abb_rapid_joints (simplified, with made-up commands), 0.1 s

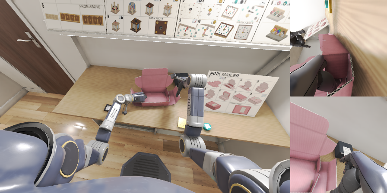R joints -8 31 5 91 -5 -83 15, 583 -158 946, 4 13 -99, 98 -18 2, 69, tips 15 -12 123, 15 101 125, 6 43 74, -10 40 66, -21 39 59. L joints 24 16 -28 71 65 -47 -132, 586 103 806, 79 -5 -62, 3 100 -6, 0, tips 13 -44 121, 23 -56 126, 6 -54 124, -11 -43 56, -22 -42 51. Torso joints 620. Base. Camera 103 10 1472, 59 8 -80, 14 -99 0
T_ROB_R: MoveAbsJ [-8.3,30.9,5.1,90.9,-4.7,-83.0,15.1], v10, fine, tool0;
T_ROB_R: g_MoveTo 69.2;
T_ROB_R: Set_thumb [15.0,-12.1,123.0];
T_ROB_R: Set_index [14.9,100.9,125.2];
T_ROB_R: Set_middle [6.3,43.2,73.8];
T_ROB_R: Set_ring [-9.7,40.1,66.2];
T_ROB_R: Set_little [-21.5,39.2,59.4];
T_ROB_L: MoveAbsJ [23.5,15.9,-27.8,70.6,64.5,-47.0,-132.3], v10, fine, tool0;
T_ROB_L: g_MoveTo 0.0;
T_ROB_L: Set_thumb [12.8,-44.1,121.4];
T_ROB_L: Set_index [22.6,-56.2,125.9];
T_ROB_L: Set_middle [5.5,-54.2,123.8];
T_ROB_L: Set_ring [-10.5,-42.6,55.8];
T_ROB_L: Set_little [-21.9,-42.0,51.1];
Set_torso [619.7];
Set_base [0.0,0.0,0.0];

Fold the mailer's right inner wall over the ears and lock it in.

T_ROB_R: MoveAbsJ [-8.0,35.6,8.9,85.0,-8.2,-86.9,27.5], v300, fine, tool0;
T_ROB_R: g_MoveTo 68.8;
T_ROB_R: Set_thumb [14.5,-11.9,122.6];
T_ROB_R: Set_index [14.9,105.1,123.4];
T_ROB_R: Set_middle [6.3,43.9,73.2];
T_ROB_R: Set_ring [-9.8,40.1,65.7];
T_ROB_R: Set_little [-21.1,39.0,58.9];
T_ROB_L: MoveAbsJ [23.2,16.2,-27.9,68.8,65.2,-46.7,-133.3], v80, fine, tool0;
T_ROB_L: Set_thumb [20.7,-78.6,100.2];
T_ROB_L: Set_index [19.0,-33.1,114.2];
T_ROB_L: Set_middle [4.8,-34.2,112.8];
T_ROB_L: Set_ring [-10.7,-42.9,55.4];
T_ROB_L: Set_little [-21.3,-41.3,51.2];
Set_base [0.0,0.1,0.0];
